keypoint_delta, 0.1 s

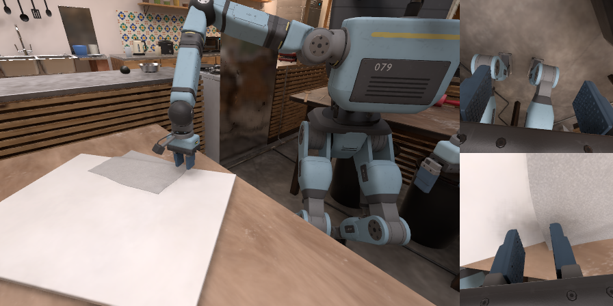R -141 390 634, 0 100 0, -92 0 39, 32. L 515 297 411, 0 100 0, -100 0 6, 94. Camera 1244, 1 48 88, 100 -3 0

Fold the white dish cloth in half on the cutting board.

R498502499 L500500500
